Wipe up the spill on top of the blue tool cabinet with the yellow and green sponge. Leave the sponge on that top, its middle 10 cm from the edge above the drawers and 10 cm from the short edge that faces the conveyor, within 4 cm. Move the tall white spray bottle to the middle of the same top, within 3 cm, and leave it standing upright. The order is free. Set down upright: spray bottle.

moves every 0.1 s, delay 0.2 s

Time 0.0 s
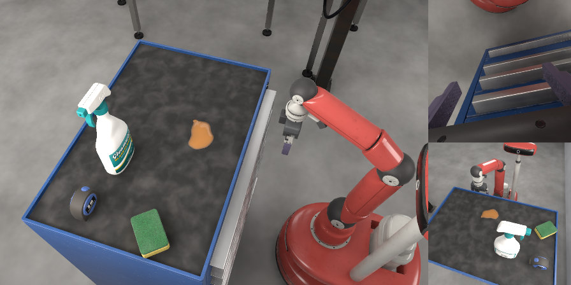C556 R560747421500600500472500404110e629724381

hold
R501498501
R501492501e500492500
R500484501e500484500
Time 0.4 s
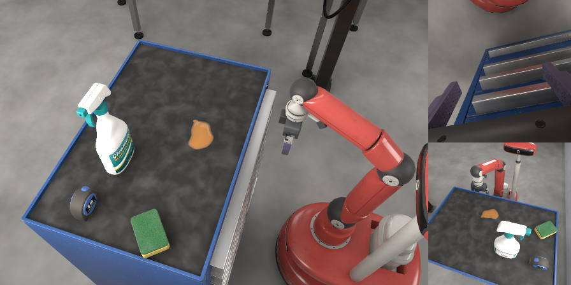C556 R560747421500600500472500404110e629724381

R500477500e500478500
R500473500e498478501
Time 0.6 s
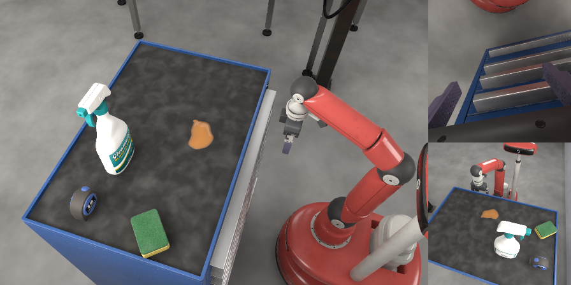C556 R561745421500600500472500404110e629723382

R501473501e498478501
R501477501e499478501
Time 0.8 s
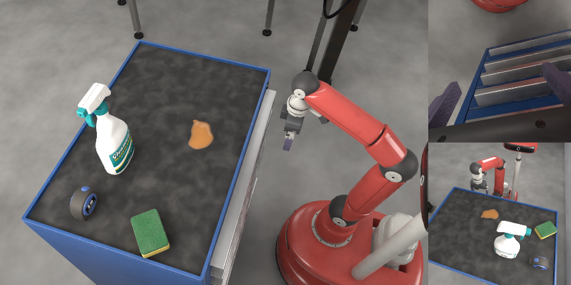C556 R560740421500600500472500404110e629719382

R501480501e501479500
R500480500e501479500
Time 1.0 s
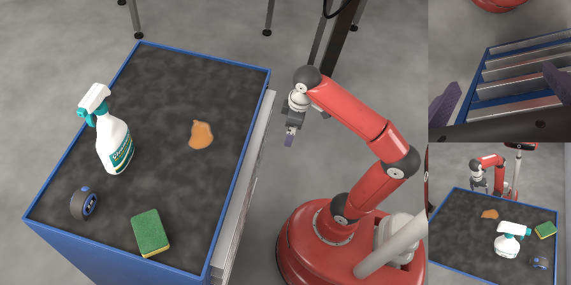C556 R560734421500600500472500404110e628714382

R500479500e500479500
R500479501e500479500
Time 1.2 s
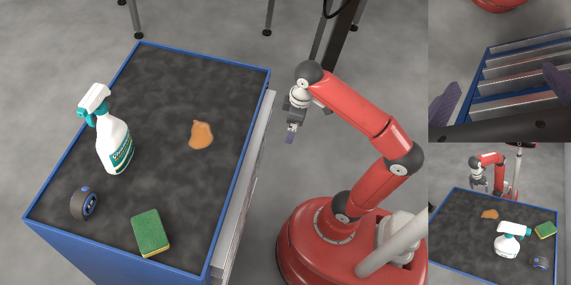C556 R561730421500600500471500404110e629710382

R501479501e500479500
R501480501e501479499
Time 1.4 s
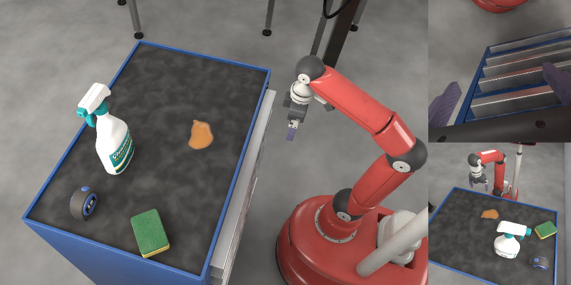C556 R560726421500600500472500404110e629705382

R501484500e502479498
Re502486498
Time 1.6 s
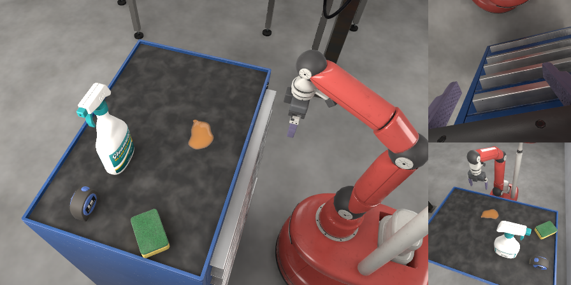C556 R560721421500600500471500404110e629701382

R500498501
hold
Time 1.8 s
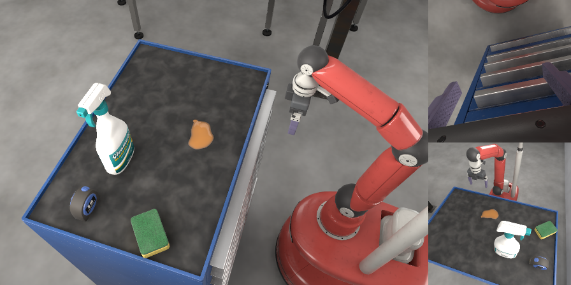C556 R560718421500600500472500404110e629696382

hold
hold
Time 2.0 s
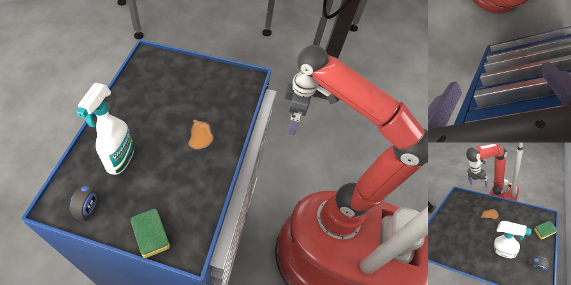C556 R560719421500600500472500404110e629695381

R496494495500498503500
R489487489500496505500
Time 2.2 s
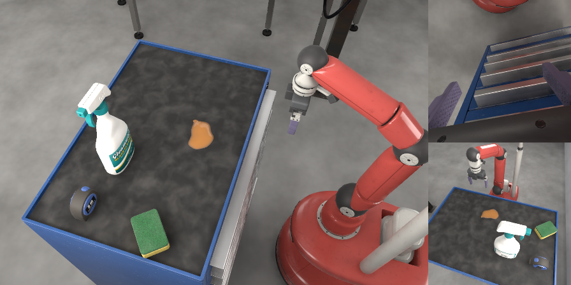C556 R560718421500600500472500404110e629695381

R481479482499494509500
R474474477499492511500
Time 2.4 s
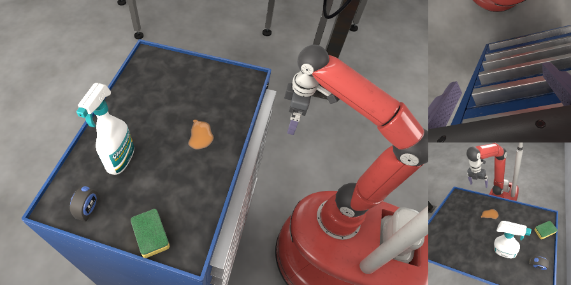C556 R559717420497600500473499404110e629695381

R470469472499490514500
R468467469499489515500
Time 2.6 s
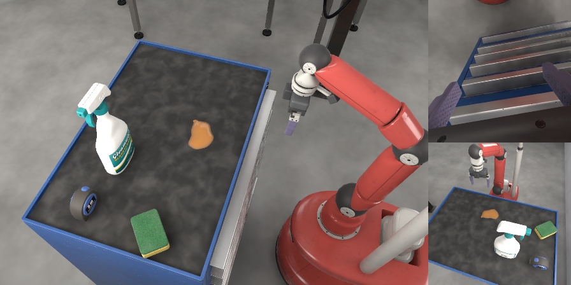C556 R555712416491600499478497403110e629695382

R467467468499489515500
R466469467499489515500
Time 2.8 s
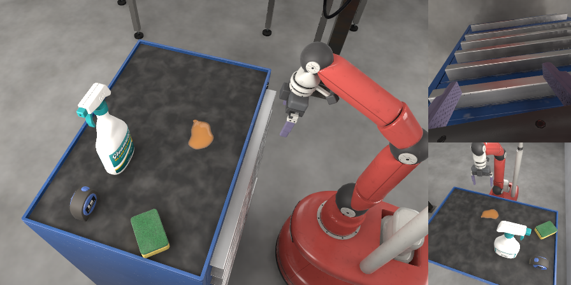C556 R548706409481598497486495401110e627695382

R464472465499490514500
R463476463499490514500
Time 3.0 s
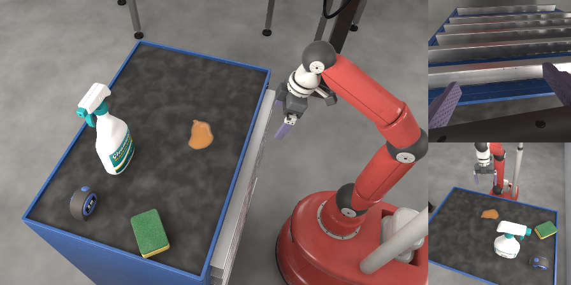C556 R541699402472596495494493400110e625695383

R462483463499491513500
R462488461499492512500
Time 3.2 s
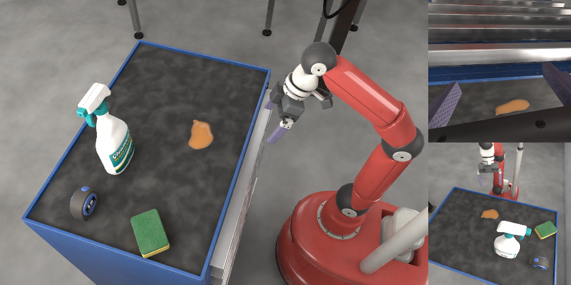C556 R534694394463593492502492400110e622695385

R461493461499493510500
R461496461499493509500
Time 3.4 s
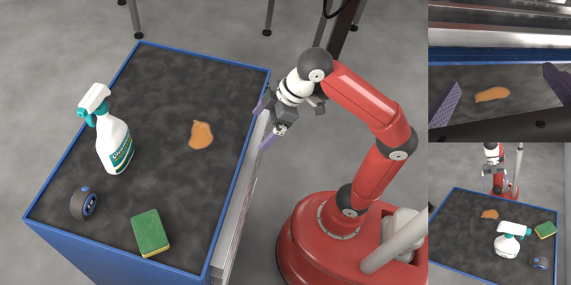C556 R526690386456589489509492401110e619695385

R461499460499494509500
R462499460500494509500
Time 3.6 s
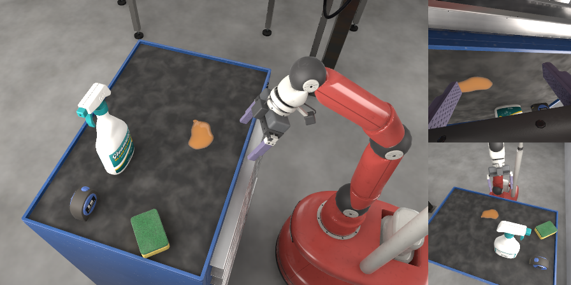C556 R518689378451586486514493401110e615695386

R462499460500494509500
R462499461499494509500
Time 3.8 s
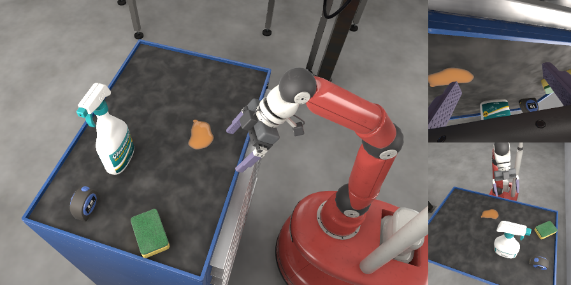C556 R510689369446583484519493402110e610695386

R462499460499494509500
R462499460499494509500
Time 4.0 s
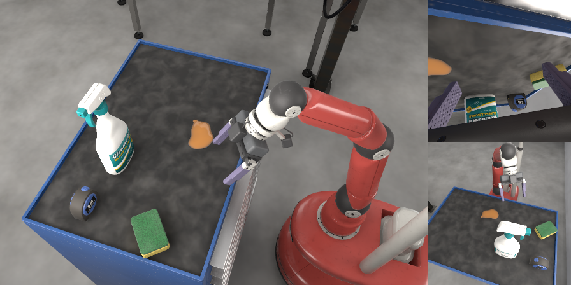C556 R502689361442579481524494403110e604696386

R462499460499494509500
R463499460499494509500
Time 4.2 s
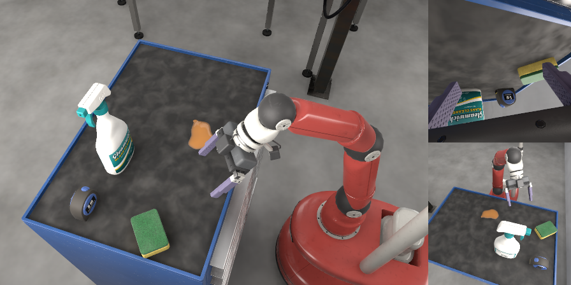C556 R494689352439576478528495404110e598697385

R465499462499494508500
R468499465500495508500
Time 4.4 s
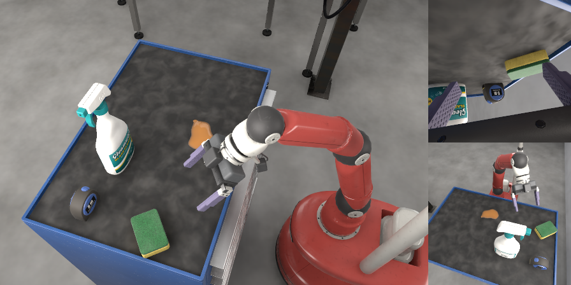C556 R486689343435572475532496405110e591700383

R475498473500496507500
R483498481500497505500
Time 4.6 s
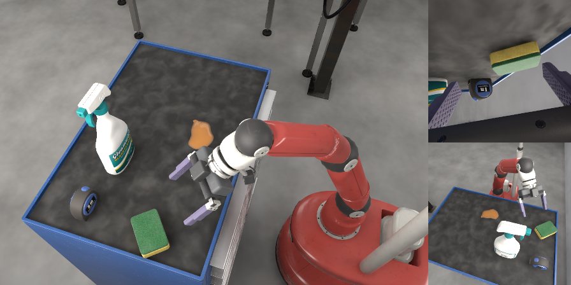C556 R479689335433568472537498407110e583703380

R492498492
hold
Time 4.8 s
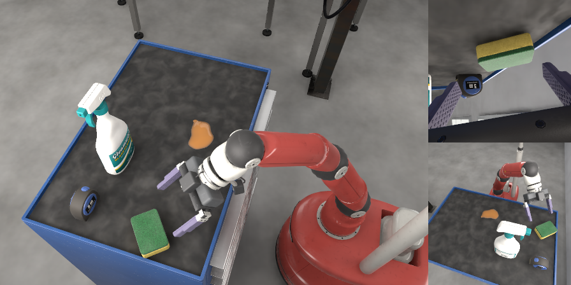C556 R474689330430565470539500408110e576707376

hold
hold
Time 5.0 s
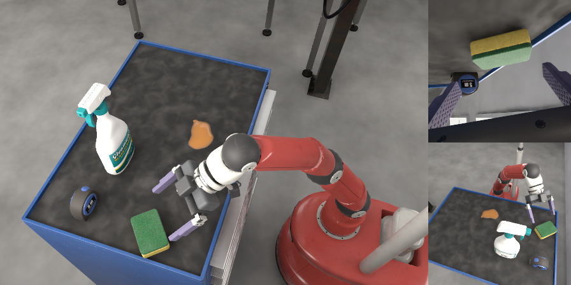C556 R472689328430565470540500408110e573709373

hold
hold
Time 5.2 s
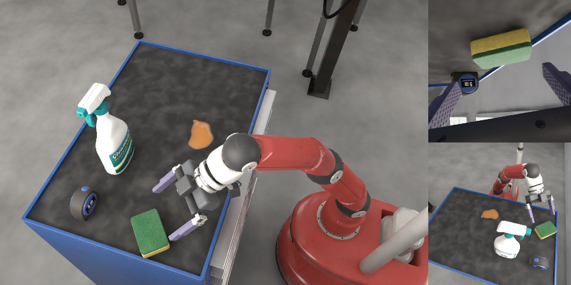C556 R472689328430565470540500408110e573709373

hold
R502498501
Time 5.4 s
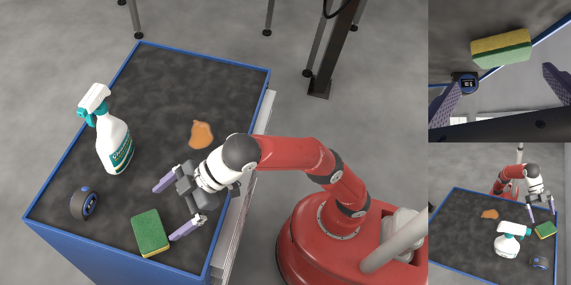C556 R472689328430565470540500408110e573709374

hold
hold
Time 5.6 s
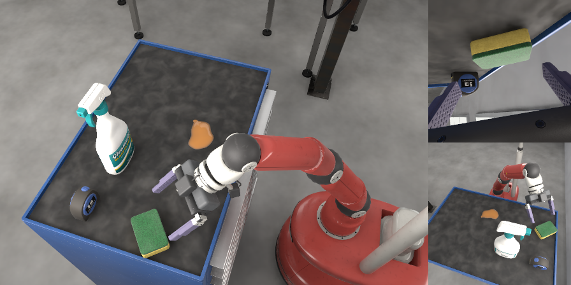C556 R472689328430565470540500408110e573709374

hold
R498506498499499500500
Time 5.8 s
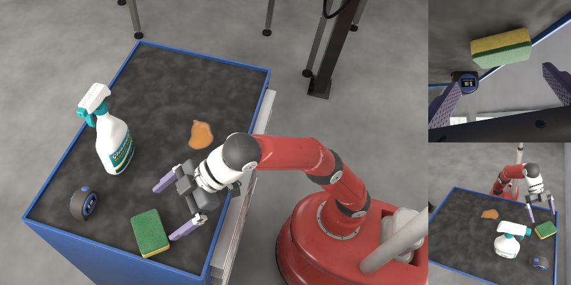C556 R472689328430565470540500408110e573709373

R494513494
R490519492500499500500
